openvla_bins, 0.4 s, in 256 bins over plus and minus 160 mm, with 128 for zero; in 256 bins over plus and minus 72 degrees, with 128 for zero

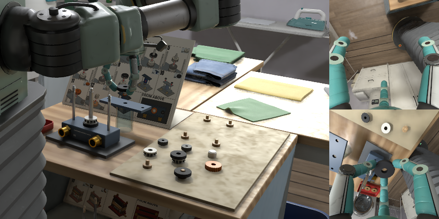R -104 -60 1299, -6 94 33, -52 25 -82, 38, tips 0 -26 147, 24 14 147, -23 13 146. L -627 -201 1233, -7 94 32, 99 11 -12, 142, tips 0 82 147, 71 -41 147, -71 -41 147. Base. Camera 1429, 7 -94 -33

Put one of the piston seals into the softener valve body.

86 112 157 128 128 128 42 128 128 128 128 128 128 128 128 128 127 128 128 128 128 128 255 128 128 128 128 128 128 128 128 128 128 128 128
